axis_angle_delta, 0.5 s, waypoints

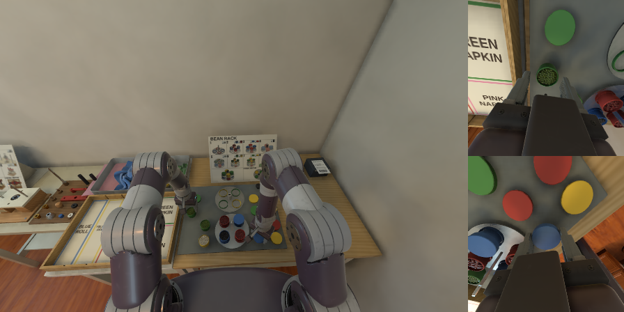R 328 -131 52, 0 0 -100, -62 -79 0, 55. L 470 220 69, 0 0 -100, -5 -100 0, 62. Base. Camera 26 -2 867, 72 -2 -69, -3 -100 0

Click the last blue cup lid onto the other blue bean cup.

right position: -1.1 10.1 5.9; rotation: 0.92 0.08 -0.37 0.2; gripper: 4.5
left position: 0.0 0.0 0.0; rotation: 0.06 -1.00 0.07 0.1
base: 0.0 0.0 0.0
